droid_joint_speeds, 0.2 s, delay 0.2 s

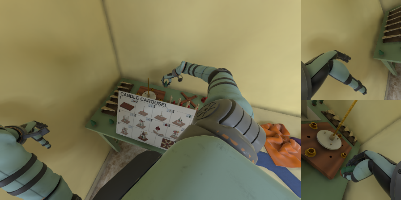R joints 28 76 -43 55 -65 56 95, 452 -577 111, 2 0 -100, 88 48 2, 17, tips 13 24 105, 20 53 105, 5 54 105. L joints 29 -7 -1 126 51 -152 66, 441 154 264, 0 0 -100, -100 0 0, 81, tips 13 10 103, 18 -89 104, 3 -90 105. Torso joints 341. Base. Head -41 49. Camera 71 -54 667, 47 -43 -77, -66 -75 3

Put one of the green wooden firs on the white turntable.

[0.43, -0.30, -0.22, -0.09, -0.25, 0.35, -0.35, 0.98, 0.000, 0.000, 0.000, 0.000, 0.000, 0.000, 0.000, 0.000, 0.000, 0.00, 0.00, 0.00, 0.00, 0.00, 0.00, 0.00, 0.00, 0.000, 0.000, 0.000, 0.000, 0.000, 0.000, 0.000, 0.000, 0.000, 0.000, 0.000, 0.000, 0.00, 0.00, 0.00]
